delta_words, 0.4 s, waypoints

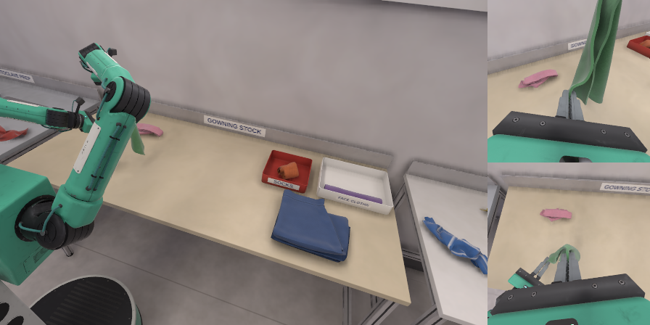R -506 492 1058, 5 87 49, 100 -4 -4, 3. L -600 662 1067, 59 48 65, 66 19 -73, 3. Base. Camera 901, 4 62 78, 100 -7 0

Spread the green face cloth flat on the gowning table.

R right 16 down 20 away 3 tipnear 4 ccw 15 tipright 3 close 1 L left 22 up 12 away 17 tipnear 3 cw 9 tipleft 10 open 1 B500500500
